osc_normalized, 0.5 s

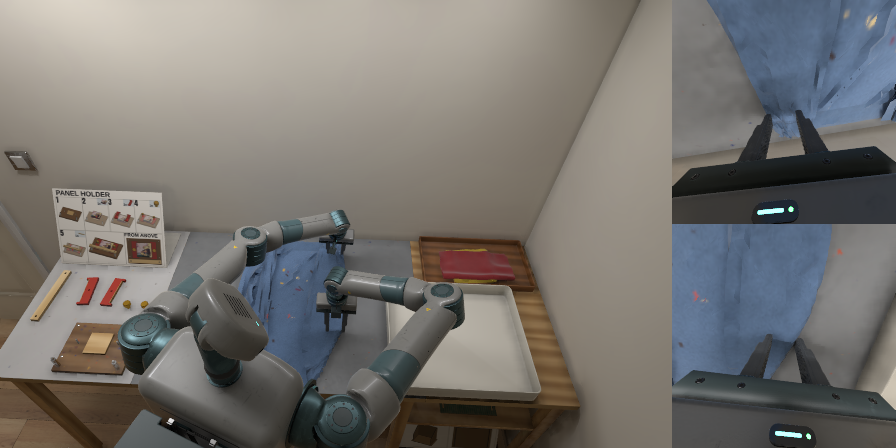R 529 -38 35, -1 1 -100, 35 -94 -2, 44. L 851 101 41, 29 15 -94, -36 93 4, 44. Base. Camera -233 -348 1349, 66 27 -70, 40 -92 2

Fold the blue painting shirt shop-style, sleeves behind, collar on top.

[-0.001, -0.001, -0.047, 0.000, 0.000, 0.000, 0.32, 0.007, 0.000, -0.052, 0.001, 0.008, 0.000, 0.32, 0.000, 0.000, 0.000]
